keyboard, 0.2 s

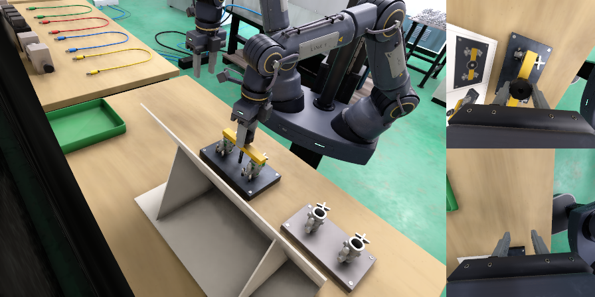R -11 402 792, 1 100 0, 76 0 65, 44. L 112 460 563, 0 100 0, 57 0 82, 44. Base. Camera 1425, 8 67 74, 99 -11 0

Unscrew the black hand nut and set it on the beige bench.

L> q23 x9
